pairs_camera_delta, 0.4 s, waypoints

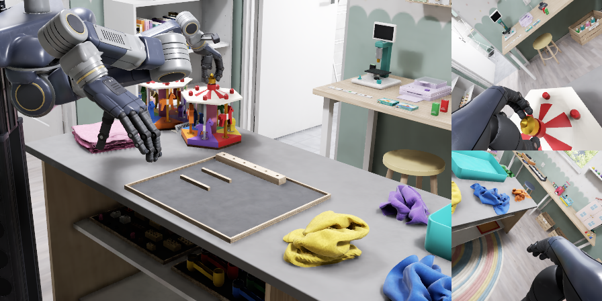R -183 -5 1225, -1 94 35, 93 13 -34, 96, tips 15 -12 123, 21 106 124, 4 106 125, -13 107 122, -28 104 102. L -51 -256 2341, -3 93 36, -62 26 -74, 36, tips 15 -21 124, 24 -72 125, 7 -72 125, -10 -41 63, -21 -40 58. Base. Camera 816, 2 -94 -35

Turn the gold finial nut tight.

R: position x=-1 y=+0 z=+0 thumb thumb_x=+0 thumb_y=+0 thumb_z=+0 | L: position x=-1 y=+0 z=+1 rotation rx=+0.7 ry=-45.2 rz=-17.0 grip=-10 thumb thumb_x=+0 thumb_y=-6 thumb_z=+0 index index_x=+0 index_y=+5 index_z=+0 middle middle_x=+0 middle_y=+6 middle_z=+0 ring ring_x=+0 ring_y=+0 ring_z=+2 little little_x=+0 little_y=+0 little_z=+2 | base forward=+0 left=+0 turn_left=+0.0
